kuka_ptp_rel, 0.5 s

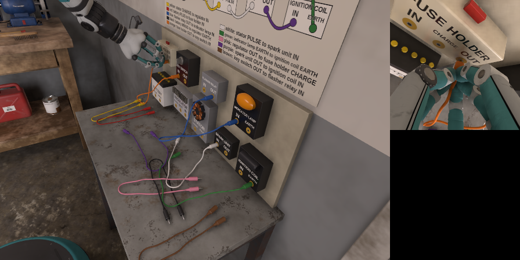R joints -7 30 108 -103 26 -138, 744 -22 224, 71 -34 -61, -49 -87 -8, 5, tips 0 -9 146, 10 -2 146, 6 9 147, -6 11 148, -11 -4 147. Torso joints 705. Base. Camera 216 -711 553, 59 55 -59, 71 -71 5

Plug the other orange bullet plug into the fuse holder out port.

PTP_REL {A1 0.21, A2 0.72, A3 -1.15, A4 0.67, A5 -0.23, A6 -0.92}
GRIP(0.0)
